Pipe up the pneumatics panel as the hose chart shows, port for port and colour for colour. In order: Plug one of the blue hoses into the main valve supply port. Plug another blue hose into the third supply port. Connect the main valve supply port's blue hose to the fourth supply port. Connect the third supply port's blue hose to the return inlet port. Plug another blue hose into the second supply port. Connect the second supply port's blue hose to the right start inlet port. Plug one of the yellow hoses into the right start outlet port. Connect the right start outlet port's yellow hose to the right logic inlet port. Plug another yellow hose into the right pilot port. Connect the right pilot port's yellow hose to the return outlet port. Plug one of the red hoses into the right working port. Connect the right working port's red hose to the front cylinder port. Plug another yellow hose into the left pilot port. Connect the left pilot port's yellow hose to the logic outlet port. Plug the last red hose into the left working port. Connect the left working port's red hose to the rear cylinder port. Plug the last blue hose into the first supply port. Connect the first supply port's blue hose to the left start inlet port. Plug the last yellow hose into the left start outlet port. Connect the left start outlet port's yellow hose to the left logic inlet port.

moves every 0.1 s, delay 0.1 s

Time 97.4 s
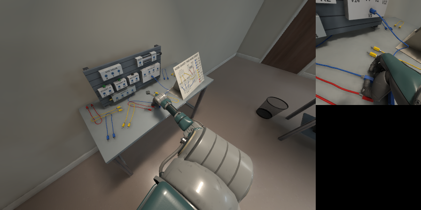C549 R488672406458590511525500597012t518528606i517566607m506543575r490540566l479539560e547622306 E450548

R502505506
R501506503
R500506498
R499503496t500499501
hold
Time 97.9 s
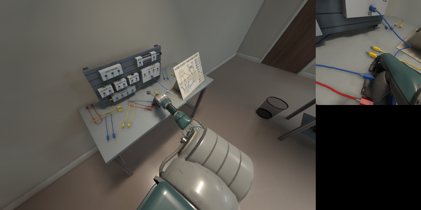C549 R489674408458590511525500597012t517528606i517566607m506543575r490540566l479539560e546622307 E450548

hold
Ri500500501
hold
Rt500504501i501496501
Ri501495500
R500502498t500504500i500495500
Ri500495500
Rt499502500i500495500
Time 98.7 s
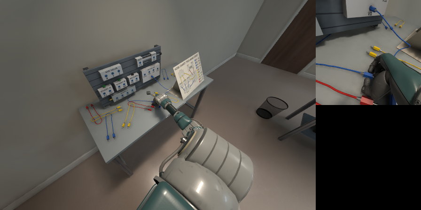C549 R489674408458590511525500597006t518531606i518562608m506543574r490540566l479539560e545622307 E450548

Rt499497500
Rt500501498i501497498m500500499r500500499l500500499
Rt500506497i501494497m500500497r500500497l500500497
Rt501511495i502492495
Rm500500497r500500497l501500497
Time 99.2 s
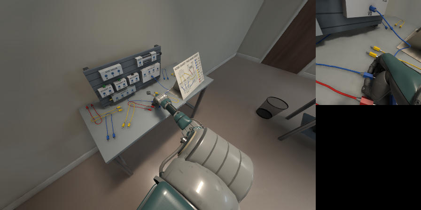C549 R489675408458590511525500597004t518532605i519558607m506543573r490540564l479539558e545622307 E450548

Rt501510496i502490496m500500497r500500497l501501497
Rm500500497
Rm500500497r500500497l500500498
Rm500500497r500501497l500500498
hold
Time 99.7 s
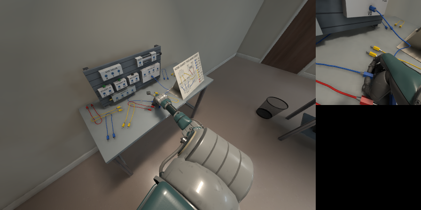C549 R489675408458590511525500597002t519534606i520558607m506543568r490540560l479540554e545622307 E450548

R500496498i500490495m500500497r500501497l500501498
R500487498
R498480495500503500500t500508496i500492495m500500497r500501498
R496478489500508500500t500504498i501495498m500501498l500501499
R494483482500513500500r500501499e494510489
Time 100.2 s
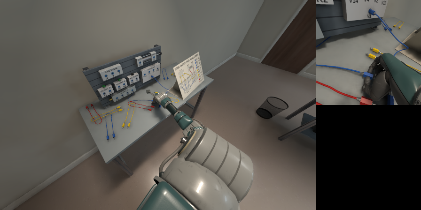C549 R488669406459590512528500596002t518534606i518558607m506543564r490542557l478541552e546623305 E450548

R491489478500517500500m500501499r500501499e487514485
R490494474500521500500i501494497e478517481
R488496471500525500500t500506497i501493496e471518479
R488496470500526500500t501507496i502492495
R488496472500524499500t501508496i502491495
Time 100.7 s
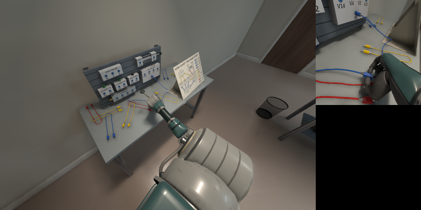C549 R485665396464590525557500582003t518533606i518559608m506545563r490543556l478542551e539630297 E450548

R490497475500521499500t501510495i502490495
R491498478500518500500
R493497482500516500500t501511495i502489495
R495495486500515500500
R495498484500516499500
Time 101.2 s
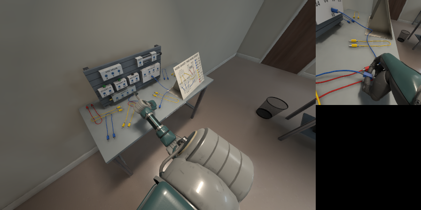C549 R480663385476590536583499556003t519533606i519558608m506545563r490543556l478542551e524635289 E450548

R492505478500519499500t501510495i500491495e482500499
R488511472500521500500t500508496i499492496e482499499
R487515471500521500500t501510495i500491495e477499494
R487515472500519500500t501509495i501492496
R489514475499517500500t501505497i501496498
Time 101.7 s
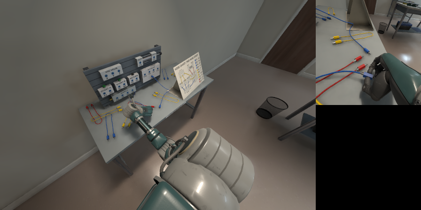C549 R476667372491590543598499522003t518533607i519558608m506545563r490543556l478542551e511635285 E450548

R492512482499514500500
R496512489500511500500
R498509494500507500500i500495497
hold
R500500498500501500500
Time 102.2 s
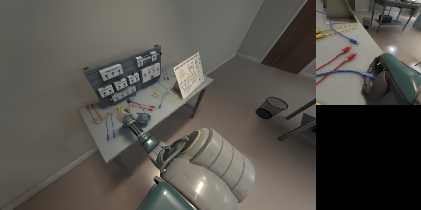C549 R473673365500590544600499502003t519533606i518558608m506545563r490543556l478542551e504634283 E450548

hold
hold
R499497500t500502499i500497499
R499496500t499500500i500499500
R499496500t500499500i500501500
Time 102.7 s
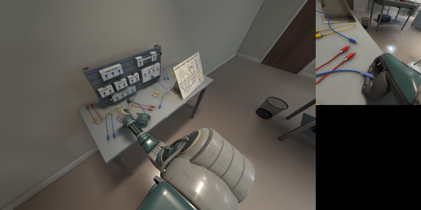C549 R473673365500590544600499501003t519533606i518559608m506545563r490543556l478542551e504634283 E450548

R500497499t500498500i500502500
R500492499t501497499i500502499
R500487497t500494502i499507500m500499504r500500503l500499501
R500481490t499496500m500499506r500499504l501498505
R500479482m500501507r500498507l500499504
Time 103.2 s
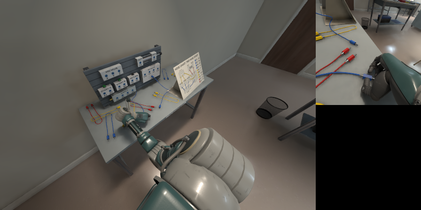C549 R473670365500590544600499501009t519530606i518562608m506544563r490543556l478541551e504634284 E450548

R500480479m500500506l500499503
R500484480m500500505r499501503l500500502
R500491487m500499504r500500502
Rr500500502l501500502
Rr500499503
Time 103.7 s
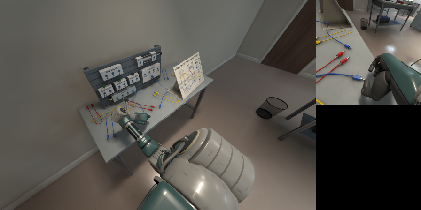C549 R473661357500590544600500501013t518527606i517567608m506544573r490542563l478540556e505636279 E450548

Rr500500502l500500502
Rr500499501l500500502
hold
R501497499500496500500t499499500i500501499
R501494500500489500500e516503502
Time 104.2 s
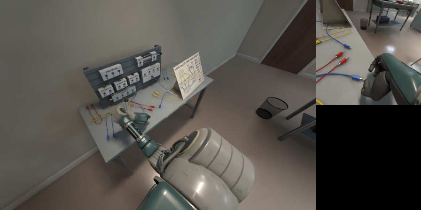C549 R473661357499590544600499503013t518527606i517567608m506543574r490540566l478539559e506636279 E450548

R501493502500481500500
R501494505501476500500
R501496506500472500500
R501497507500468500500
R502498508500465500500e550499506
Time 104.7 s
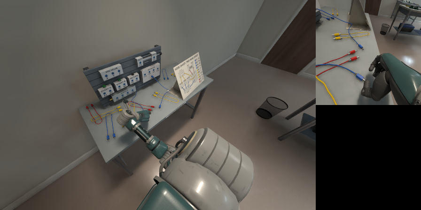C549 R473659360481590539589499546014t517526606i517568607m506543574r490540566l478539559e522638279 E450548

R502498508500463501500e555495510
R501497508500462501500e555490513
R500497508501462501500e553485516
R500497509501462501500e552480520
R501497509500462501500e550474525
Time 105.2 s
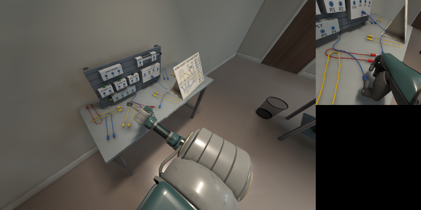C549 R472658364461590517539499592014t517526606i517568607m506543574r490540566l478539559e549632287 E450548

R500497509500462501500e547467530
R500498509500462501500e542460535
R500498509500462501500e536453540
R500497509500463501500
R500497509500465501500
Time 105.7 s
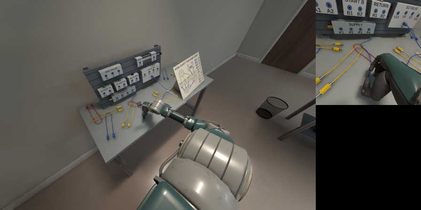C549 R471658367459590487471500596014t517526606i517568607m506543574r490540566l478539559e569611305 E450548

R500497509500467500500
R501498510500470500500
R501498510500471501500
R500498508500470501500
R498498506500468501500
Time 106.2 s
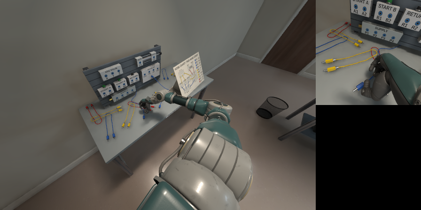C549 R472658371473590467424501565014t517526606i517568607m506543574r490540566l478539559e565598320 E450548

R498499506500466501500
R498500505500467501500
R498501504501471500500
R499505502501477500500
R500510501501482500500
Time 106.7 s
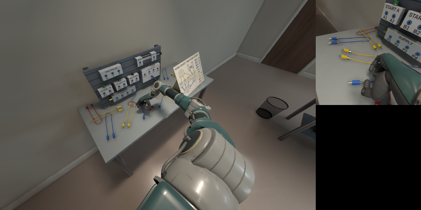C549 R472659373493590457401500517014t517526606i517568607m506543574r490540566l478539559e544602326 E450548

R500510500500489500500
R500504499500495500500
hold
hold
hold
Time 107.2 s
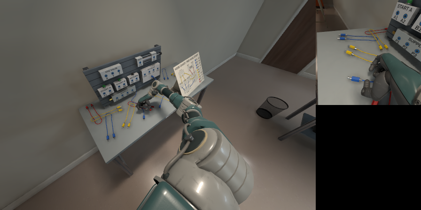C549 R472662374497590456400500506014t517526606i517568607m506543574r490540566l478539559e538602328 E450548

hold
R500508488500500499500
R500517478
R501522476
R501522482
R500520490
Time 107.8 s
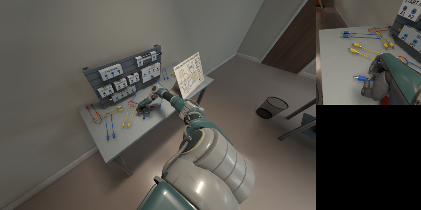C549 R472669367498590456400501506014t517526606i517568607m506543574r490540566l478539559e542607324 E450548

R500516496
R500508499
R500502498
hold
Rt500500501i500500501
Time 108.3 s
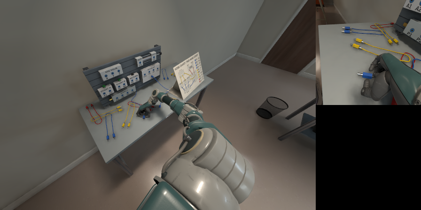C549 R472674366498590456400501506014t517526606i517567607m506543574r490540566l478539559e540608323 E450548

Rt500502501i500498501
Rt500504501i500496501
Rt500505500i500495500
Ri501495500
Ri501495500
Ri501495500
Rt499502500i500495500
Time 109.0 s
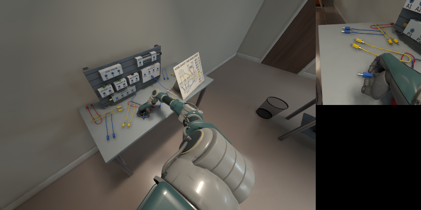C549 R472674366498590456400501506007t518531606i518562608m506543574r490540566l478539559e540608323 E450548

Rt500499500i500499500
Rt500504498i500496498m500500498r500501498l501500499
Rt501508496i502493495m500500497r500500497l501500497
R501501498t501510496i502491495m500500497r500500497
Rt501510496i502490496m500500497r500500497
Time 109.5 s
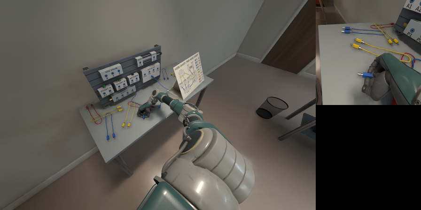C549 R472675365498590456400501506003t518533605i519559606m506543572r490540564l479540558e540608323 E450548

Ri501490496m500500497r500500497l500500498
Rm500500497r500500497l500500498
Rm500500497r500500497l500501498
R501499498
R501491498m500500497r500501497l500501498
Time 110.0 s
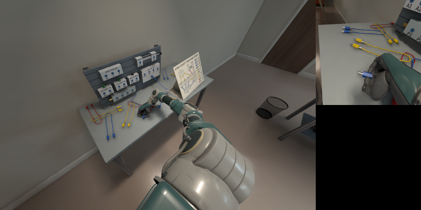C549 R472675366498590456400501506002t519533606i519557606m506544567r490540560l479540554e540608323 E450548

R500481497t500508496i501492497m500500497l500501498
R500469498t500505497i501496499l500501498
R501461498t500503497m500501498r499501498l500501498
R500453499
R500448499m500501499r500501499
